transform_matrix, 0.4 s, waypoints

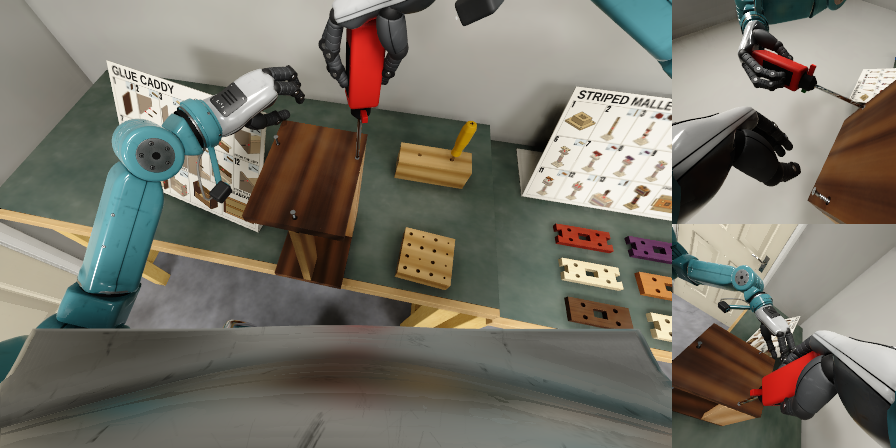R 431 -29 1232, 1 2 -100, 43 90 3, 32, tips -7 24 120, 18 66 124, 6 75 126. L 492 78 1145, 63 -42 -65, -32 62 -72, 21, tips 15 -29 124, 21 -64 126, 4 -65 125. Base. Head 0 62. Camera 93 1 1479, 47 0 -88, 0 -100 0
right matrix: -0.903 0.429 0.013 0.431 0.429 0.903 0.022 -0.029 -0.002 0.026 -1.000 1.232; gripper: 0.032; thumb: -0.007 0.024 0.120; index: 0.018 0.066 0.124; middle: 0.006 0.075 0.126
left matrix: -0.704 -0.322 0.633 0.492 -0.663 0.619 -0.422 0.078 -0.256 -0.717 -0.649 1.145; gripper: 0.021; thumb: 0.015 -0.029 0.124; index: 0.021 -0.064 0.126; middle: 0.004 -0.065 0.125
base: 0.000 0.000 0.000
head: 0.000 1.084

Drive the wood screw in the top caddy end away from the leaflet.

right matrix: -0.894 0.447 -0.004 0.432 0.447 0.894 -0.004 -0.033 0.002 -0.006 -1.000 1.217; gripper: 0.018; thumb: 0.019 0.068 0.102; index: 0.020 0.041 0.113; middle: 0.005 0.054 0.118
left matrix: -0.704 -0.323 0.632 0.494 -0.662 0.619 -0.422 0.078 -0.255 -0.716 -0.650 1.144; thumb: 0.015 -0.028 0.125
